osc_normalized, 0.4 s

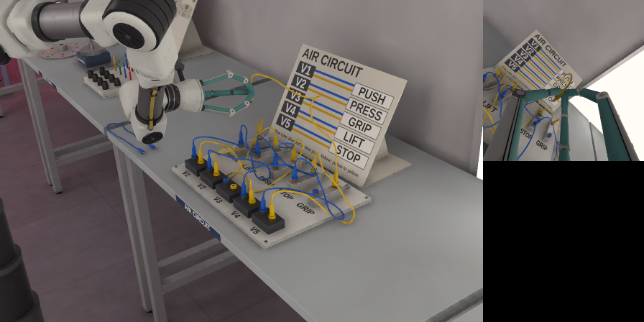R 418 -567 290, 83 -52 -21, -46 -84 29, 4, tips 0 -12 198, 5 5 197, -4 5 197. Base. Camera -893 -1239 902, 77 42 -48, 44 -89 -7

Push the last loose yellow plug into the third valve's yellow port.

[-0.262, 0.166, -0.502, 0.052, -0.111, 0.002, 0.88, 0.000, 0.000, 0.000, 0.000, 0.000, 0.000, 0.000, 0.000, 0.000, 0.000, 0.000, 0.000]
